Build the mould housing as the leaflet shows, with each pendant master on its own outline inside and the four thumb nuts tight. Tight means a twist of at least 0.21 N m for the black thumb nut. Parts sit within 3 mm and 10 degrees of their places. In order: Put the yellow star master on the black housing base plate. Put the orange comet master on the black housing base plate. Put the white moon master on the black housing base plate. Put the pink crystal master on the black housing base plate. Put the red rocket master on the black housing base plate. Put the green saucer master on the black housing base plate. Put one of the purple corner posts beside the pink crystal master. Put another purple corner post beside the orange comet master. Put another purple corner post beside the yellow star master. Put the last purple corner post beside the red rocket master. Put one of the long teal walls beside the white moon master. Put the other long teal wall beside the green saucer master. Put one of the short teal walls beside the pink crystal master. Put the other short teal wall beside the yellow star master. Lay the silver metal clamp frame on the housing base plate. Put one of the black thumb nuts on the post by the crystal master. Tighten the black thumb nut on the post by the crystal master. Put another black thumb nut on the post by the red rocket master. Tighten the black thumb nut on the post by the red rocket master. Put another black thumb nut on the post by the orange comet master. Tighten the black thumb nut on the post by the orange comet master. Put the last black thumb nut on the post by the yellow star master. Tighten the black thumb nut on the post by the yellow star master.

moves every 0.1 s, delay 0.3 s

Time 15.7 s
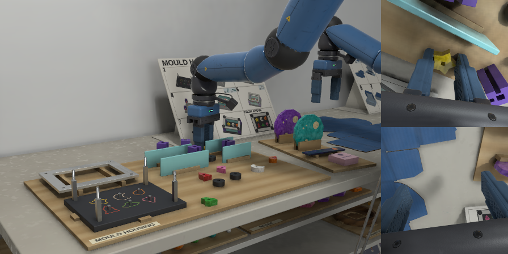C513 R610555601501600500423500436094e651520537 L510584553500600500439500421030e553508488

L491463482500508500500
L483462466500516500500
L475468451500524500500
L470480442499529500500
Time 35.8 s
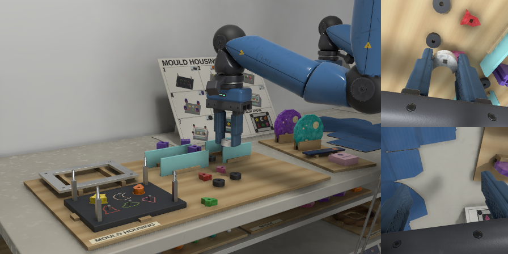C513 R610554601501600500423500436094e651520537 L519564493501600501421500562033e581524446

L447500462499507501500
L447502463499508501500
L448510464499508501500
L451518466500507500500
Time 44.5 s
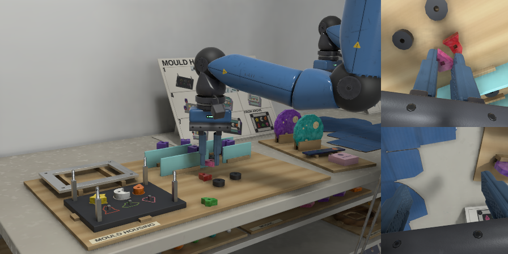C513 R610555601501600500423500436094e651520537 L510576493501600501400501502022e577524449

L463500450499497500500
L464500451499497501500
L468500456499497501500
L473499464499497501500
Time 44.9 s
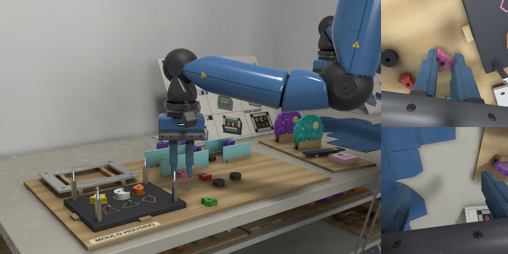C513 R610554601501600500423500436094e651520537 L494576471501600501400501497022e572523449

L482501478
L492503490
L497502496
hold
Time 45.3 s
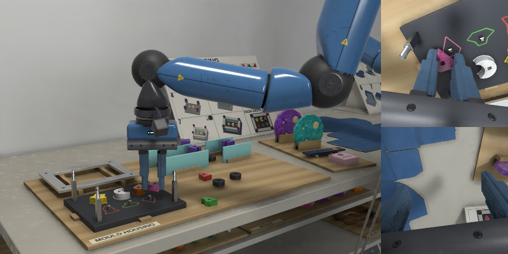C513 R610554601501600500423500436094e651520537 L481576453500600501400500492022e562522447

hold
hold
hold
L500501501500498499500
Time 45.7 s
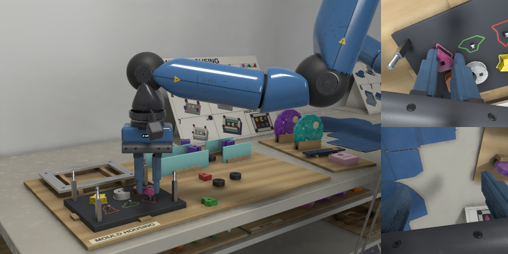C513 R610555601501600500423500436094e651520537 L480577451500600500400500492022e560521447

hold
L500502501500499500500
L500504500
L501505500
L501505500
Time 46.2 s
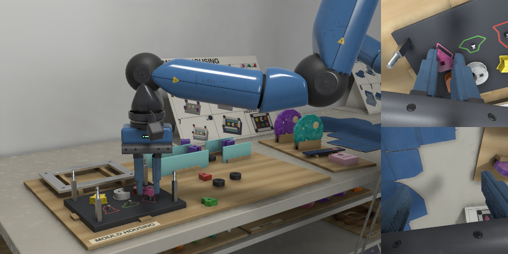C513 R610554601501600500423500436094e651520537 L480578452501600500400501491022e560521447

L500505500
L500504500
L500502500
L500501500
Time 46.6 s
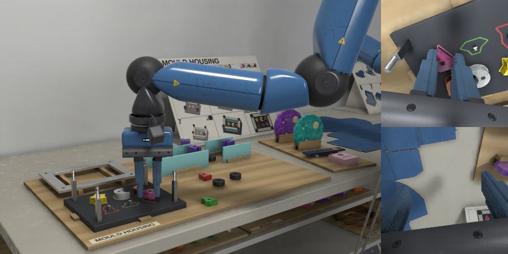C513 R610554601501600500423500436094e651520537 L480580452500600500400500490022e560521447

hold
hold
L500501500500500500515
L500501500500500500507
hold
